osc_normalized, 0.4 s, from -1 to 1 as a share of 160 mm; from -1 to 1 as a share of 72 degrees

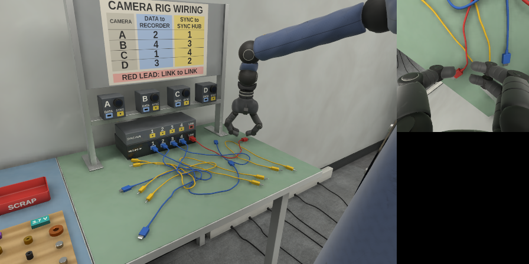R 867 -409 846, 6 -4 -100, 68 73 1, 28, tips 0 -26 159, 15 25 160, -15 24 160. Base. Camera 63 336 1296, 78 -50 -38, -53 -85 2

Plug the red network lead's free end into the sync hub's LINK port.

[0.070, -0.123, 0.115, -0.033, -0.037, -0.462, 0.64, 0.000, 0.000, 0.000, 0.000, 0.000, 0.000, 0.000, 0.000, 0.000, 0.000, 0.000, 0.000]
